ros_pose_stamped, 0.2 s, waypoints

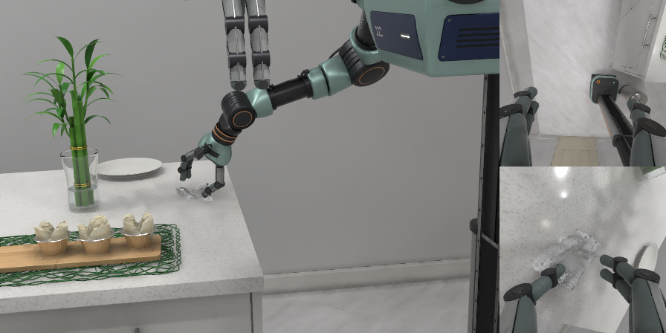R 443 -570 947, 45 -34 -82, 65 -50 57, 51, tips 0 -35 146, 12 33 147, -12 33 147. L 410 362 1334, 0 0 -100, 0 -100 0, 126, tips 0 75 145, 12 -74 147, -12 -74 147. Camera 485 1097 1415, -10 -96 -25, -99 12 -4
right_pose: {position: {x: 0.4432, y: -0.5701, z: 0.9465}, orientation: {x: 0.856, y: 0.422, z: 0.134, w: 0.267}}
right_gripper: {position: 0.0508}
right_thumb: {thumb_x: 0.0000, thumb_y: -0.0348, thumb_z: 0.1461}
right_index: {index_x: 0.0115, index_y: 0.0328, index_z: 0.1468}
right_middle: {middle_x: -0.0115, middle_y: 0.0334, middle_z: 0.1467}
left_pose: {position: {x: 0.4105, y: 0.3618, z: 1.3344}, orientation: {x: 1.000, y: 0.000, z: -0.001, w: 0.000}}
left_gripper: {position: 0.1261}
left_thumb: {thumb_x: 0.0000, thumb_y: 0.0751, thumb_z: 0.1454}
left_index: {index_x: 0.0115, index_y: -0.0741, index_z: 0.1465}
left_middle: {middle_x: -0.0115, middle_y: -0.0741, middle_z: 0.1465}

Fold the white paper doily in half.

right_pose: {position: {x: 0.4452, y: -0.5682, z: 0.9450}, orientation: {x: 0.819, y: 0.489, z: 0.159, w: 0.254}}
right_gripper: {position: 0.0539}
right_thumb: {thumb_x: 0.0000, thumb_y: -0.0370, thumb_z: 0.1460}
right_index: {index_x: 0.0115, index_y: 0.0332, index_z: 0.1468}
right_middle: {middle_x: -0.0115, middle_y: 0.0337, middle_z: 0.1468}
left_pose: {position: {x: 0.4112, y: 0.3615, z: 1.3342}, orientation: {x: 1.000, y: 0.000, z: -0.001, w: 0.000}}
